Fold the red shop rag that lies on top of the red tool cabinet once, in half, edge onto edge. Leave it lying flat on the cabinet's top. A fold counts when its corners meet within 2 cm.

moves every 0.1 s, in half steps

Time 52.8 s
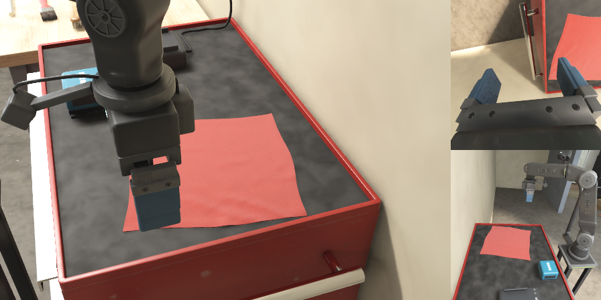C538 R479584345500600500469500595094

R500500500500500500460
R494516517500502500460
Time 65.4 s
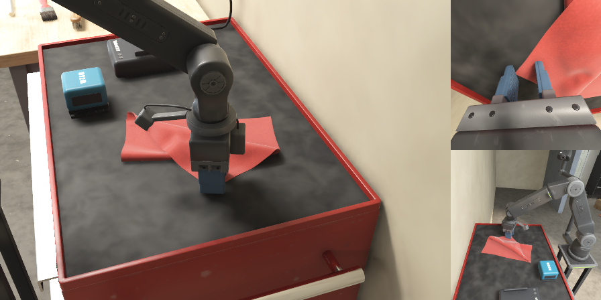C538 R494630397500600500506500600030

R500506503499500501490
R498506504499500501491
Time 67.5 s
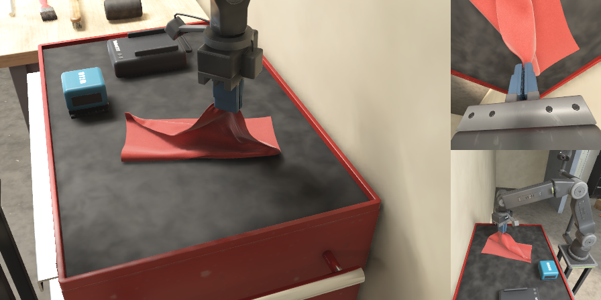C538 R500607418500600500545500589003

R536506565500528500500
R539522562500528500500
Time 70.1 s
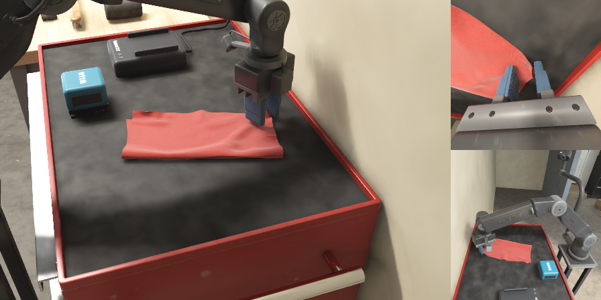C538 R515628439500600500569500572029

R523500525
R523502525
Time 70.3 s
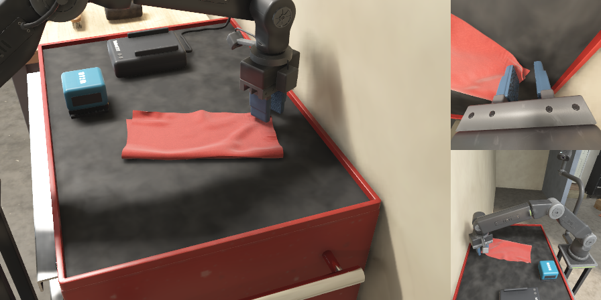C538 R518628441500600500569500572029

R520506522
R514510515
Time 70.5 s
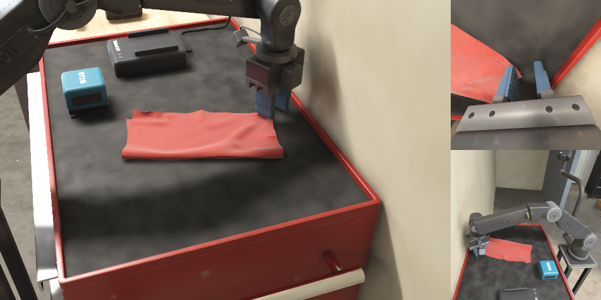C538 R520628444499600500569501572029

R507512507
R501510501
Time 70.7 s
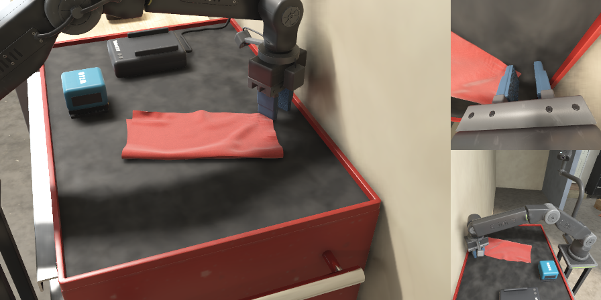C538 R521629445499600500569501572029

R500500500
R497484497
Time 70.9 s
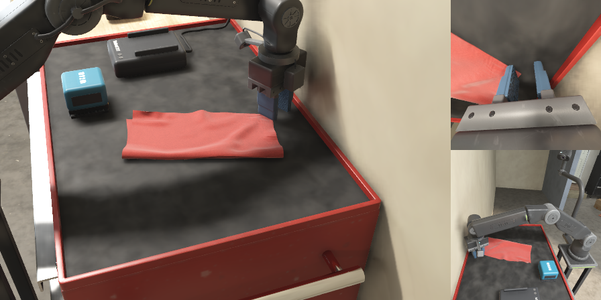C538 R521629445500600500569501572029

R493462493501498499500
R479448486501490499500
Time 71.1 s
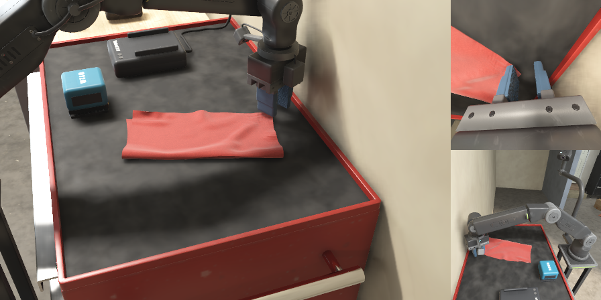C538 R520626444500600500569500573029

R468448483500482500500
R475468488
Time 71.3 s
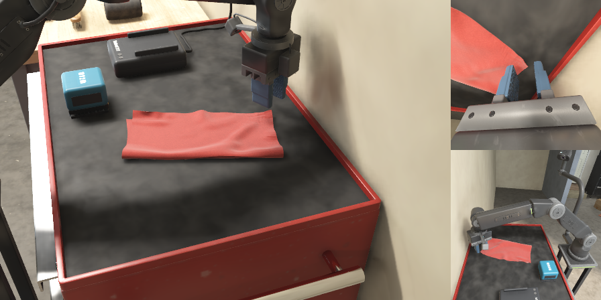C538 R517620442500600500564500577029

hold
R499500499
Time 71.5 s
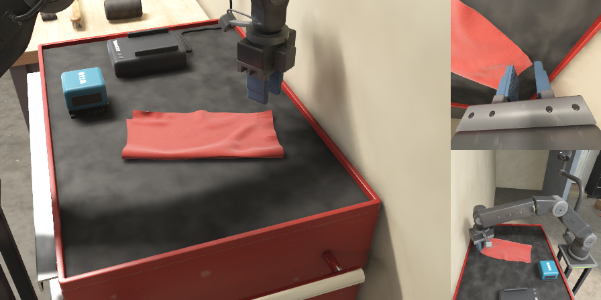C538 R515619442500600500563500578029

hold
R494500500500496500500
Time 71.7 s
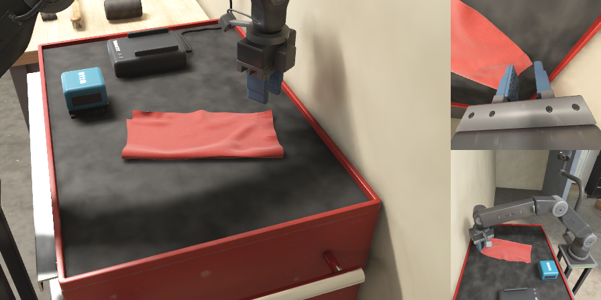C538 R515619442500600500563500578029

R463496496500486500500
R429492494500476500500
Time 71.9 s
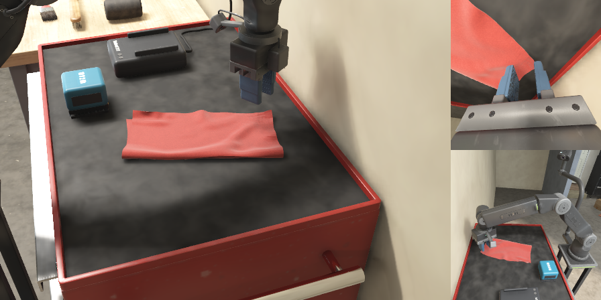C538 R510618441500600500557500582029

R410492491500472500500
R404494491500470500500
